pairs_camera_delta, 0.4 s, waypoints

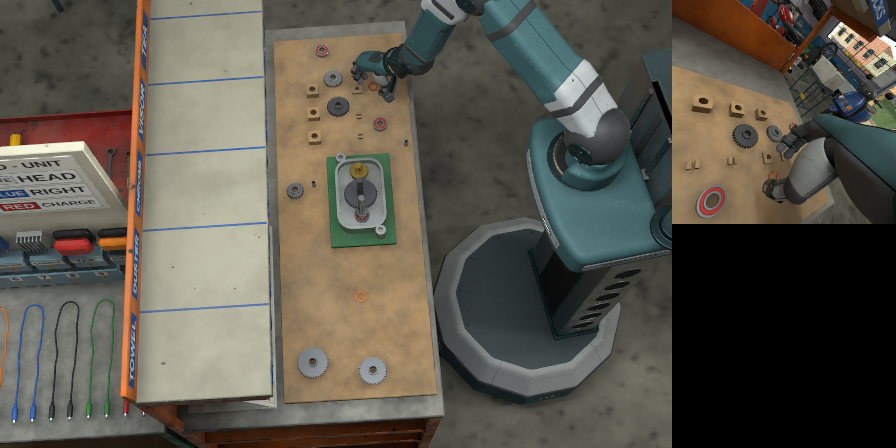R 85 -330 1995, 5 37 93, -76 -59 28, 42, tips 15 18 124, 24 76 125, 6 75 125. Camera 1827, -4 -37 -93

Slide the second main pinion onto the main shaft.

position x=+13 y=-83 z=+62 rotation rx=+0.6 ry=+3.1 rz=+7.4 grip=+1 thumb thumb_x=+0 thumb_y=-1 thumb_z=+0 index index_x=+0 index_y=+0 index_z=+0 middle middle_x=+0 middle_y=+0 middle_z=+0
